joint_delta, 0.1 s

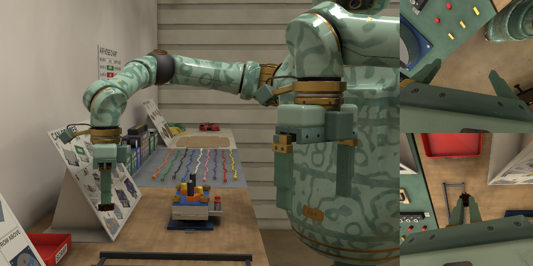R joints 109 37 -116 85 -103 86 -138, 541 -231 133, 1 0 -100, -38 -92 -1, 13. L joints 105 56 -88 116 138 -119 13, 423 254 233, 1 1 -100, -100 -3 -1, 108. Torso joints 354. Base. Camera 866 659 384, -53 -84 -12, -84 54 0

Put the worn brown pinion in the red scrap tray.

R470479499416499481482487
